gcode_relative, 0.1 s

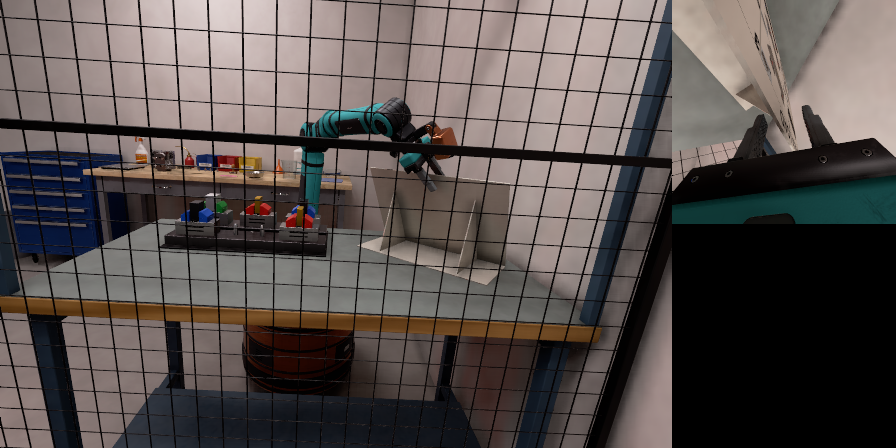R 696 306 245, 12 65 -75, -54 68 50, 50. Base. Camera 1563 -170 346, -95 20 -25, 19 98 6

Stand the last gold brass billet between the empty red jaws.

G91 G1 X0.0 Y0.0 Z0.0 A0.0 B0.0 C0.0 S9.6
